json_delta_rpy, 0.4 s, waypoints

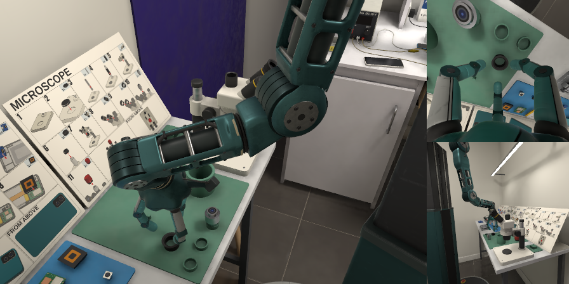R 270 183 63, 1 0 -100, -26 97 -1, 52, tips 0 -34 153, 30 17 152, -29 17 153. Base. Camera -138 462 677, 55 -55 -63, -72 -69 -1

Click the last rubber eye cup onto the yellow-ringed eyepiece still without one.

{"arm": {"position": {"x": -2.3, "y": 3.6, "z": -4.7}, "rotation": {"roll": 0.4, "pitch": 0.2, "yaw": 0.0}, "thumb": {"thumb_x": 0.0, "thumb_y": 0.8, "thumb_z": 0.2}, "index": {"index_x": 0.4, "index_y": -0.4, "index_z": 0.0}, "middle": {"middle_x": 0.1, "middle_y": -0.1, "middle_z": -0.6}}, "base": {"forward": 0.2, "left": 0.0, "turn_left": 0.0}}
